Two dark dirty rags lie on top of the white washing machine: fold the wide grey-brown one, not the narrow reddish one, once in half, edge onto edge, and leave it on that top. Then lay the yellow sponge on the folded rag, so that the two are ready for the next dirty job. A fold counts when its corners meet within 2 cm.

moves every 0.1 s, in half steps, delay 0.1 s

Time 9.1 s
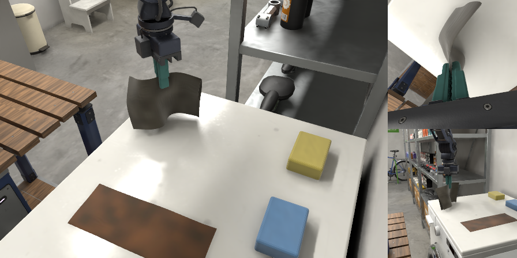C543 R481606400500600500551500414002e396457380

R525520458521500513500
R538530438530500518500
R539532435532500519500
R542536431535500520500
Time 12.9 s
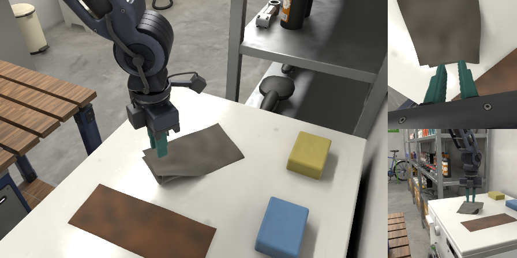C543 R481618360500600501551501414018e403461366

hold
R500524500500500500482
R500548500
R503560497
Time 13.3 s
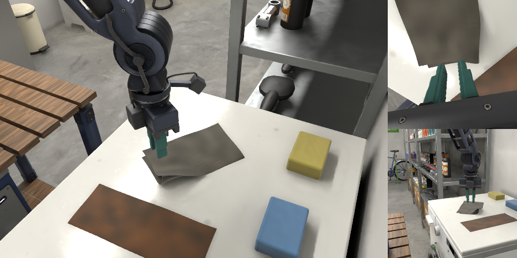C543 R481619360500600500551500414018e404461366

R507550491
R515530474
R524514459
R529504450
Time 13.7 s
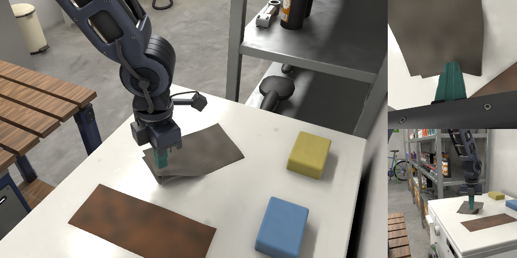C543 R482629359500600500551500414000e412466364

R529502452
R526508456
R522514464
R518518470
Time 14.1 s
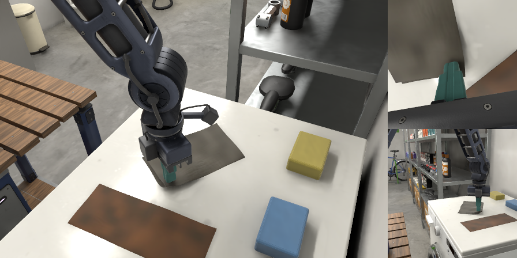C543 R486630350500600500551500414000e415468359

R513516479
R507498486
R504472494
R499438503
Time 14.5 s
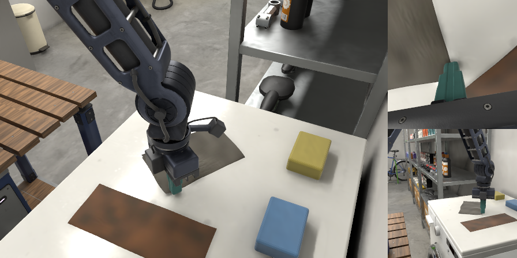C543 R489632346500600500551500414000e418470356

R494416511
R488404518
R487406521
R490434517
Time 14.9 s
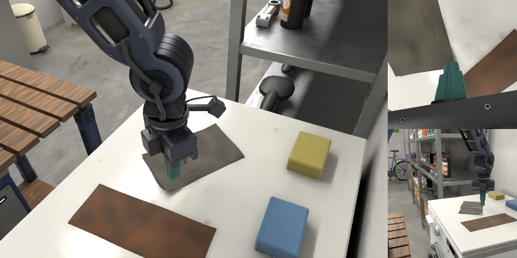C543 R488619347500600500551500414000e409464359

hold
hold
hold
R540496507500490500540
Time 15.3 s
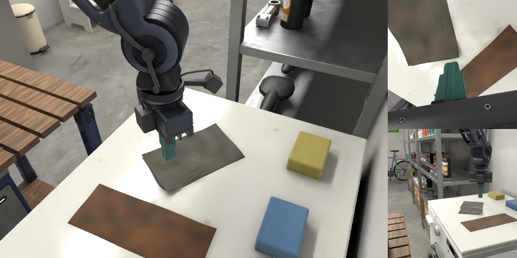C543 R487611350500600500551500414000e402461362

R580492513500482500540e548524499
R612492521500476500540
R617492523500474500540
R617492523500474500540
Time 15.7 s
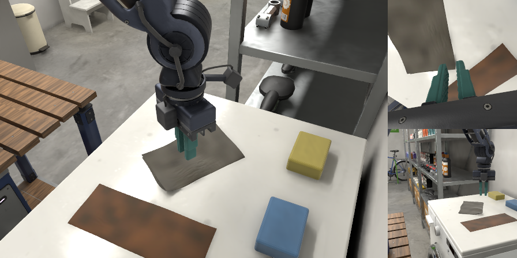C543 R498610351500600500558500418025e408464362

R617494523500474500540
R617494523502474499536
R617496523502474499500
R617498523499474498500
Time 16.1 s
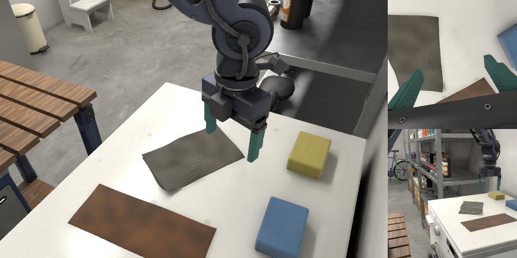C543 R518609355499600500570500429100e421472360

R617500523499474498500
R616502521499476498500
R616506521500476500500
R617510523500474500500
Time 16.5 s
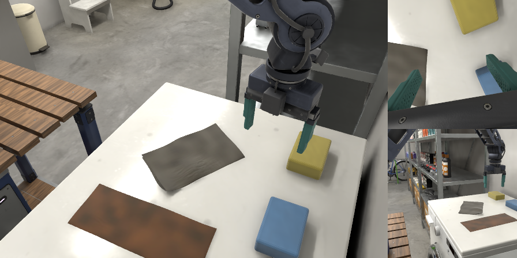C543 R539609359500600500580500440099e434482358

R610516522500476500500
R575512513501482497500
R538508507
hold
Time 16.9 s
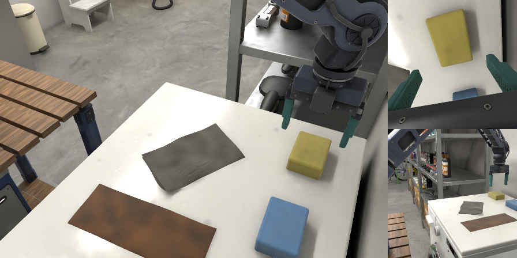C543 R558611362499600500588501453099e447495358

R501500502500500500500
hold
hold
R510532518
R518564531
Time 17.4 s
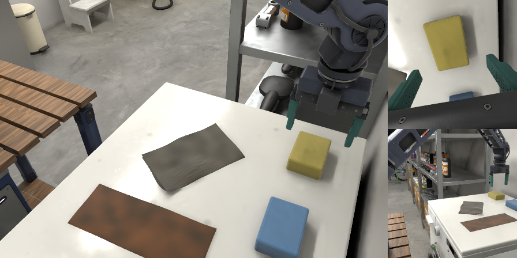C543 R559611362500600500589500454099e448495358

R519592533
R511590519
R502576505
R499558503
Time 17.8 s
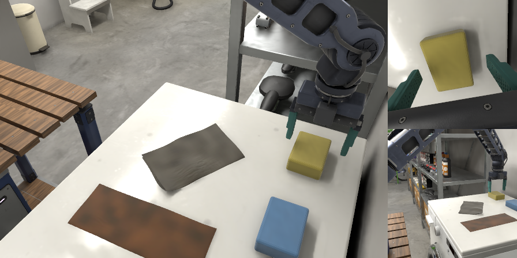C543 R562624367500600500589500454099e454502360

R500532500
R500514500
hold
hold
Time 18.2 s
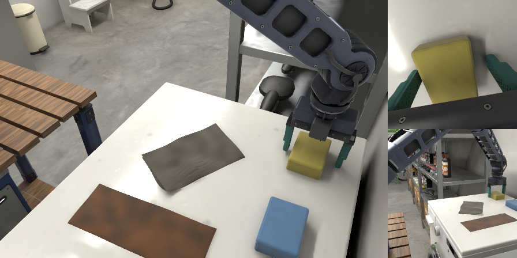C543 R562632367500600500589500454099e456506359

hold
R500500500500500500460
R500500500500500500460
R500500500500500500460
hold
R500500500500500500460
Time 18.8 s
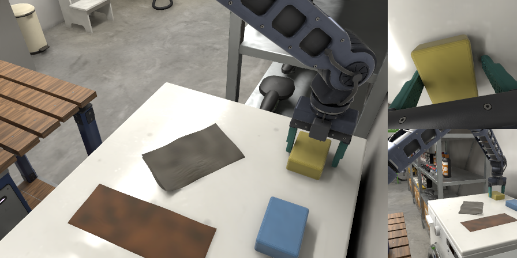C543 R562632367500600500589500454075e456506359

R500500500500500500480
R500500500
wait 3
R494478501
R483456501500502500500
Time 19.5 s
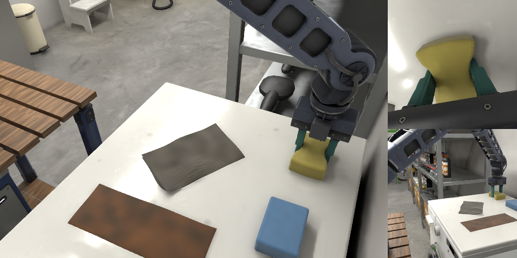C543 R562632367500600500589500454048e456506359

R452434501500508500500
R422432501500514500500
R394440503500526500500
R380454504500534500500
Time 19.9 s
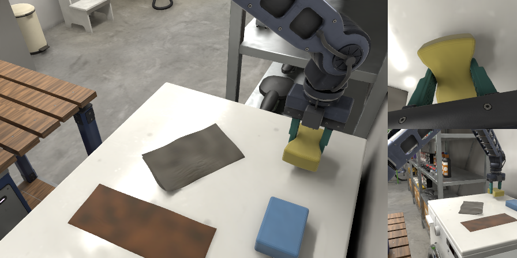C543 R555623368500600500587500450048e449497360

R371472504501540502500
R366484504501542502500
R366498504501542502500
R366508504498540501500
